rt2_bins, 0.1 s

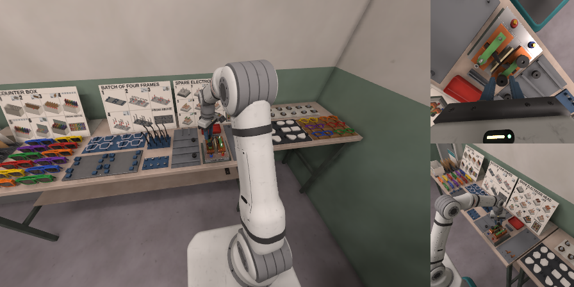R 597 73 93, 0 1 -100, -74 67 1, 30. Base. Camera 4 136 616, 70 -12 -70, -17 -99 0

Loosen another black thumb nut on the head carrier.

0 128 128 128 128 128 86 185 128 128 128
